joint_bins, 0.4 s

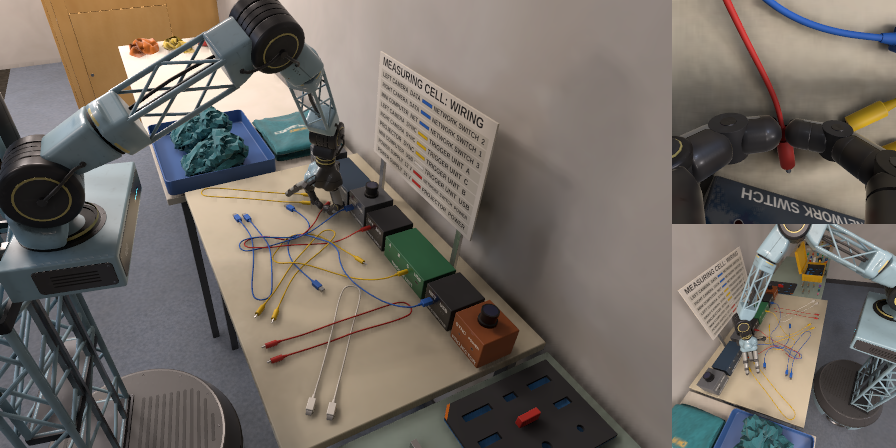R joints -11 61 27 94 -36 35 -71, 665 362 6, -4 5 -100, -60 80 7, 2, tips 0 -14 158, 30 125 157, 0 11 160, -30 125 157. Torso joints 606. Base. Camera 413 -843 909, 19 76 -62, 97 -23 1

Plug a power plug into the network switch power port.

129 124 130 130 129 130 127 0 128 129 127 128 123 133 128 123 125 128 122 133 128 128 128 128
